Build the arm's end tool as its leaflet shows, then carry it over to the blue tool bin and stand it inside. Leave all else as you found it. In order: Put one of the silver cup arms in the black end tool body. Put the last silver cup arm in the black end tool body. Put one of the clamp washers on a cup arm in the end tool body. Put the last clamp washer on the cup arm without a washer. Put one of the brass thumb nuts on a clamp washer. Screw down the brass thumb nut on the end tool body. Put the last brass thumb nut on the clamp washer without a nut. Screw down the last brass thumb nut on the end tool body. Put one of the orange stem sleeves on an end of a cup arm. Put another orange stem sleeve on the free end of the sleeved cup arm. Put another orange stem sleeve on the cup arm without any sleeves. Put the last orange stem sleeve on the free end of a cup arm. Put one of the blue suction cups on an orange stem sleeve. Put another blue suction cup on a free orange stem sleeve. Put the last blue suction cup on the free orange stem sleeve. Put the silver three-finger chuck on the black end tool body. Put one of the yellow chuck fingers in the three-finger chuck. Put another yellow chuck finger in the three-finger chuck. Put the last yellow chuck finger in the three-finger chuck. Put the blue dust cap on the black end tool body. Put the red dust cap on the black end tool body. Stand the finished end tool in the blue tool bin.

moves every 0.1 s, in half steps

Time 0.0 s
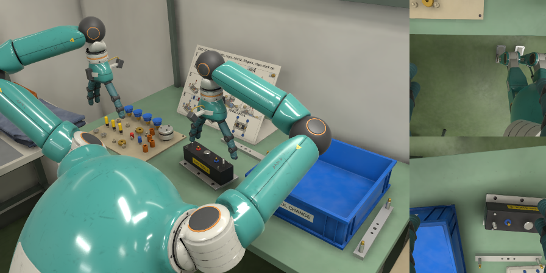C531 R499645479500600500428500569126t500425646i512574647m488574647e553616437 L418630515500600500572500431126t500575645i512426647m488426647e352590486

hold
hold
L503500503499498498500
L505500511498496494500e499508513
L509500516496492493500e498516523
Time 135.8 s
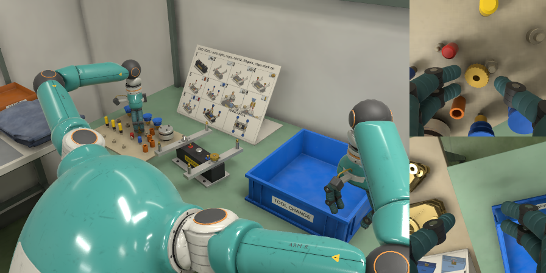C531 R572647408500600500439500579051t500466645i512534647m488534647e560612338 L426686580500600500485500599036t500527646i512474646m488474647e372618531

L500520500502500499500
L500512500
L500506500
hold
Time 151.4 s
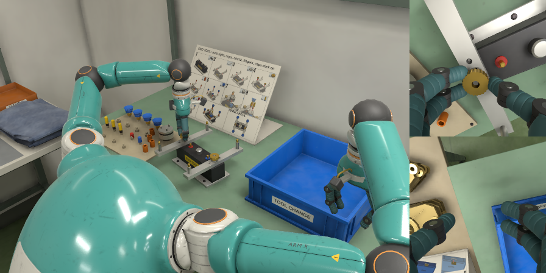C531 R572647408500600500439500579051t500466645i512534647m488534647e560612338 L474669535499600502508502400020t500519644i512481646m488481646e401620542

L498502499499606498500
L498500501498606501500
L498500501498606501500
L500500500500606500500e496500499
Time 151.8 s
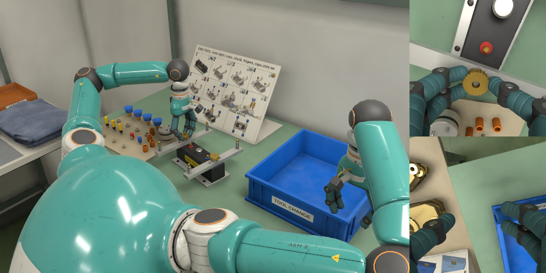C531 R572647408500600500439500579051t500466645i512534647m488534647e560612338 L474669535501600501434502425020t500519644i512481646m488482646e399621542

L500500500500602500500
L500500500500584500500
L500500500500564500500t500486495m500512496
L500500500500536500500
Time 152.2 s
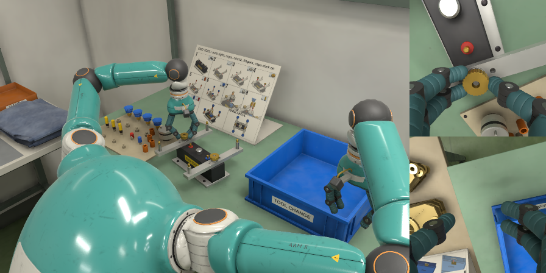C531 R572647408500600500439500579051t500466645i512534647m488534647e560612338 L473669535502600501402502478020t500519645i512481646m488482646e399621542

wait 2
Lt500489496i500509497m500509497
Lt500496499i500503499m500503499
Lt500501500i500499500m500499500
Lt500502500i500498500m500498500
Lt500503500i500497500m500497500
Lt500504500i500496500m500496500
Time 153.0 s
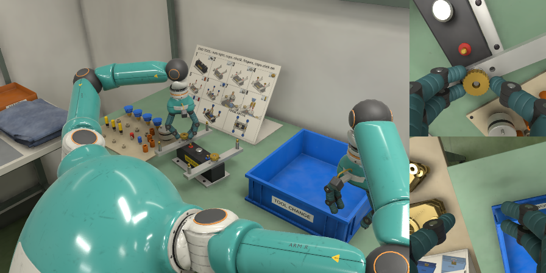C531 R572647408500600500439500579051t500466645i512534647m488534647e560612338 L473669535502600501401502483026t500522645i512479646m488479647e399621542

Lt500505500i500495500m500494500
Li500496500
hold
Lt500501500m500499500
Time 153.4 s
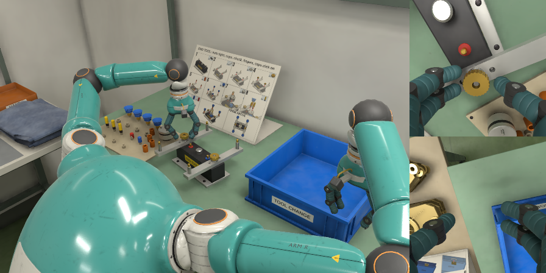C531 R572647408500600500439500579051t500466645i512534647m488534647e560612338 L473669535502600501401502483036t500527645i512474646m488474647e399621542

L500500500500498500500i500499500
L500500500500476500500
L502500499500450500500
L502500499500424500500
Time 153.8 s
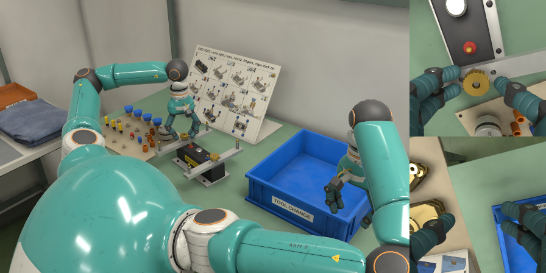C531 R572647408500600500439500579051t500466645i512534647m488534647e560612338 L474669535502600501409502458036t500527645i512474646m488474647e399621542

L502500499500404500500e504492499
L502500499500396500500
L501500498500396500500
L499502498500394500500
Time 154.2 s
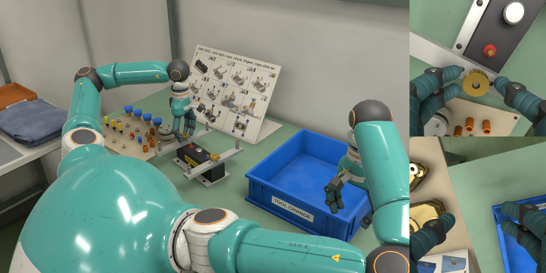C531 R572647408500600500439500579051t500466645i512534647m488534647e560612338 L474669535500600502464502407036t500527645i512474646m488474647e400620542

L502500499500394500500e504492499
L504500501500394500500
L502500501500394500500
L501500502500394500500
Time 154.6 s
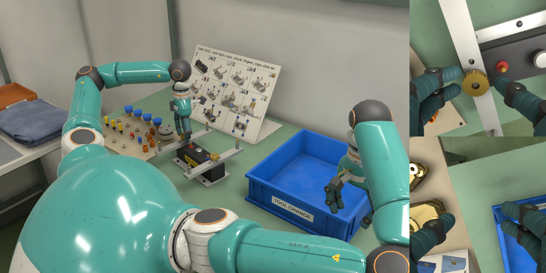C531 R572647408500600500439500579051t500466645i512534647m488534647e560612338 L474670535499600501542502409036t500527645i512474646m488474647e401619542

L501500502500394500500e501490498
L500500500500394500500
L500498500500394500500
L502500501500396500500
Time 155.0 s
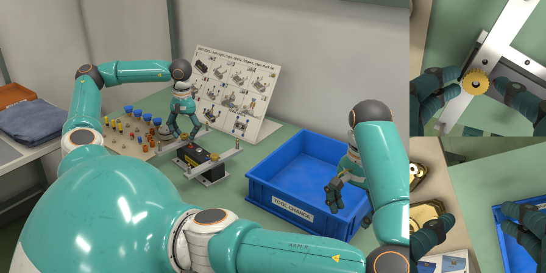C531 R572647408500600500439500579051t500466645i512534647m488534647e560612338 L474669535498600500594502467036t500527645i512474646m488474647e401618541

L501502502500394500500e499492498
L501500502500394500500
L498498501500394500500
L498500501500394500500
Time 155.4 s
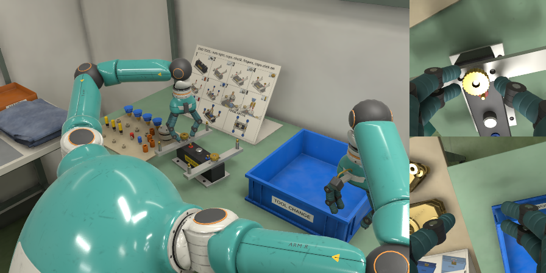C531 R572647408500600500439500579051t500466645i512534647m488534647e560612338 L474669535499600499590502544036t500527645i512474646m488474647e401617541

L500500500500394500500
L500500500500394500500e497490497
L499500502500394500500
L498500501500394500500
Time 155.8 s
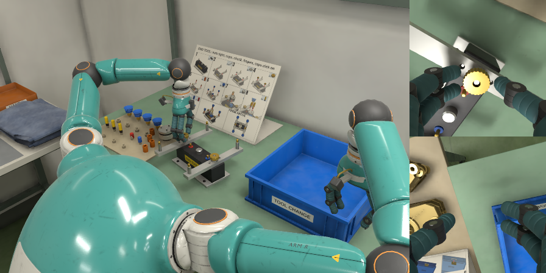C531 R572647408500600500439500579051t500466645i512534647m488534647e560612338 L474669536500600498531502595036t500527645i512474646m488474647e400615540

L498500501500394500500
L498500501500396500500e499490496
L500500500500396500500
L500500500500396500500
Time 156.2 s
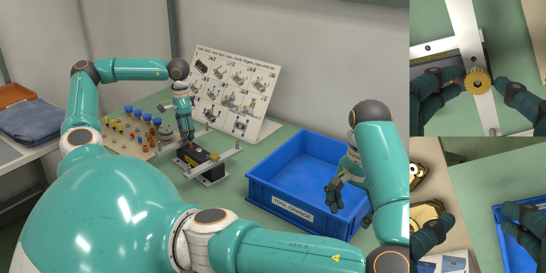C531 R572647408500600500439500579051t500466645i512534647m488534647e560612338 L474669535501600499455502589036t500527645i512474646m488474647e399614540

L498502501498398501500
L498500499500414500500
L499500498500436500500
L500500500500466500500
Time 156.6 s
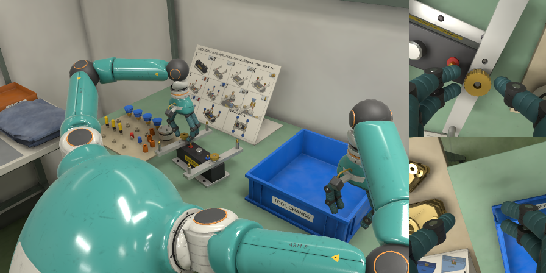C531 R572647408500600500439500579051t500466645i512534647m488534647e560612338 L474670535502600499414502550036t500527645i512474646m488474647e398614540

L500500500500488500500
hold
hold
Lt500497500i500504500m500504500
Lt500496500i500505500m500505500
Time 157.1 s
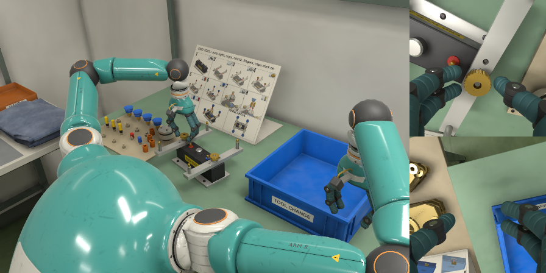C531 R572647408500600500439500579051t500466645i512534647m488534647e560612338 L474670535502600500412502548033t500526645i512475646m488475647e398614540

Lt500496500m500505500
Lt500496500i500505500m500505500
Lt500496500i500505500m500505500
Lt500501500i500505500m500505500
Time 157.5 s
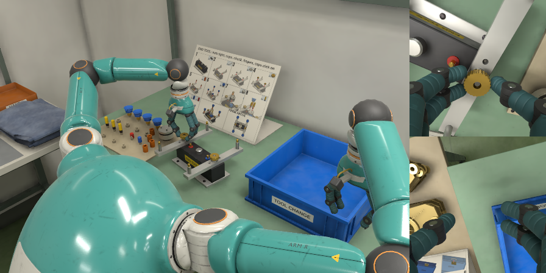C531 R572647408500600500439500579051t500466645i512534647m488534647e560612338 L474670535502600500413502548024t500522645i512481647m488481647e398614540

Li500505500m500501500
Lt500496499i500502499m500503499
Lt500488497i500505498m500507498
Lt500486496i500506497m500508497
L500500500500504500500t500488496i500507497
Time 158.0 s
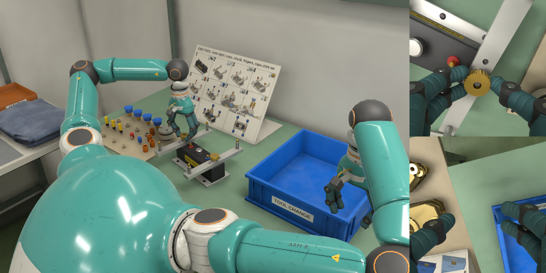C531 R572647408500600500439500579051t500466645i512534647m488534647e560612338 L474670535502600500413502548022t500521645i512482646m488482647e398614540

L500500500500524500500t500488496i500508497m500509497e499494498
L501500502500550500500
L502498501500576500500i500509498m500510497
L502500501500596500500t500488496
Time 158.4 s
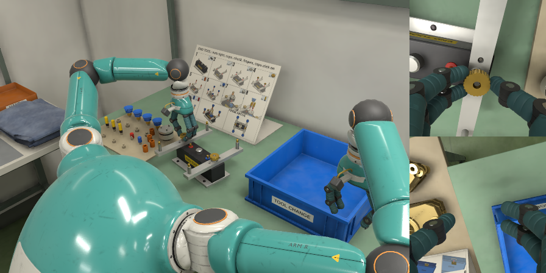C531 R572647408500600500439500579051t500466645i512534647m488534647e560612338 L474670535501600499435502576021t500521645i512482646m488482646e398614540

L502500501500604500500t500487495i500509497
L502500501500606500500e502502501
L502500499500606500500t500486495i500511496m500511496
L502500499500606500500t500485494i500512495m500512495
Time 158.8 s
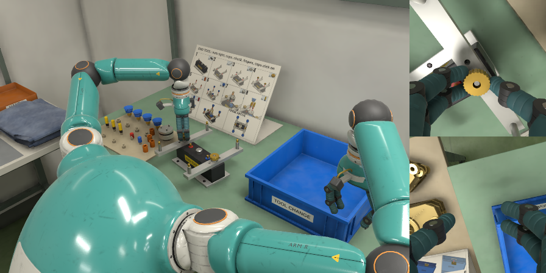C531 R572647408500600500439500579051t500466645i512534647m488534647e560612338 L474670536500600498507502600021t500520645i512482646m488482646e399615540

L500500500500606500500
L501500502500606500500i500512496m500512496
L501500502500606500500e504502501
L500500500500606500500
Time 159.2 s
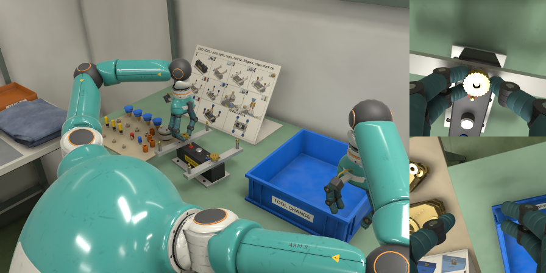C531 R572647408500600500439500579051t500466645i512534647m488534647e560612338 L474670535499600498570502572020t500520645i512482646m488482646e400616541

L500500500500606500500
L500500500500606500500
L500500500500606500500e498500501
L500500500500606500500
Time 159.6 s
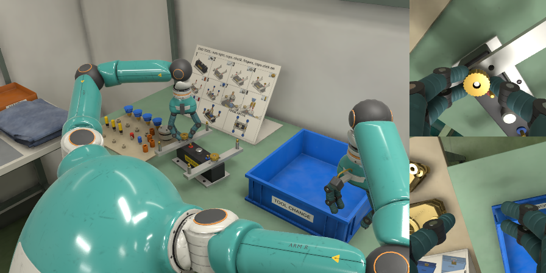C531 R572647408500600500439500579051t500466645i512534647m488534647e560612338 L474670535498600500600502490020t500520645i512482646m488482646e401617541

L500500500500606500500
L500500500499606498500
L500500500499606498500
L500500500500608500500e494500500
